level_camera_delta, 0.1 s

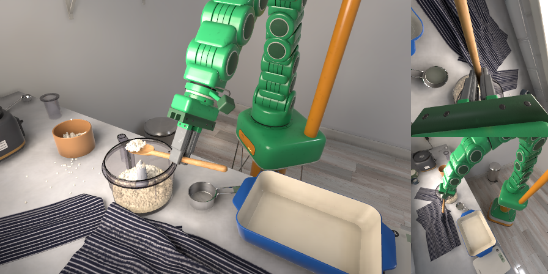R -37 363 453, -28 84 -47, -66 -52 -54, 11. Camera 555, 3 56 83, 100 -5 0

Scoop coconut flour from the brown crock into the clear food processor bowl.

R492483506489500486490
